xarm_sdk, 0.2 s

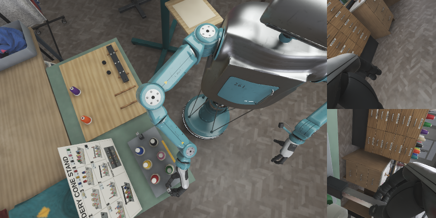R 633 -215 128, 65 -55 -52, 64 77 -1, 9, tips 16 35 124, 21 59 125, 4 60 125. L 295 325 -14, 0 0 -100, -100 0 0, 96, tips 15 12 123, 21 -106 124, 4 -106 125. Base. Camera 510 -258 928, -29 -11 -95, -28 96 -3
right.set_servo_cartesian([633.1, -215.1, 127.7, -178.5, 58.8, 141.6])
right.set_gripper_position(84)
right.move_thumb(16.1, 35.1, 124.4)
right.move_index(21.1, 59.4, 125.3)
right.move_middle(4.2, 59.6, 125.1)
left.set_servo_cartesian([294.5, 324.5, -14.3, 180.0, 0.0, -90.0])
left.set_gripper_position(850)
left.move_thumb(15.2, 11.9, 123.1)
left.move_index(21.2, -105.6, 124.3)
left.move_middle(4.1, -106.2, 125.3)
base.move(0.0, 0.0, 0.0)

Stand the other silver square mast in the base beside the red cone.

right.set_servo_cartesian([633.1, -215.1, 122.5, -178.5, 58.8, 141.5])
right.set_gripper_position(0)
right.move_thumb(16.2, 45.1, 121.3)
right.move_index(20.7, 51.8, 122.7)
right.move_middle(3.6, 55.9, 123.3)
left.set_servo_cartesian([294.4, 324.5, -14.3, 180.0, 0.0, -90.0])
